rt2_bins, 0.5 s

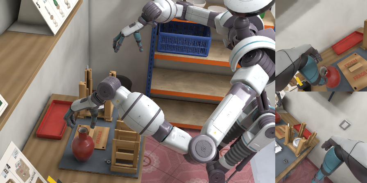R 651 -194 305, 1 0 -100, 98 18 1, 119, tips 21 -14 152, 30 130 154, 6 130 155. L 819 389 219, 0 0 -100, -100 6 0, 65, tips 21 -15 153, 30 -100 154, 6 -101 154. Base. Camera 603 1638 1259, -1 -83 -56, -100 -4 7

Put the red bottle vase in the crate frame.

0 128 128 128 128 128 128 0 128 128 128 128 128 128 128 128 128 126 129 102 128 128 128 118 128 127 128 128 129 128 128 128 128 128 128 128
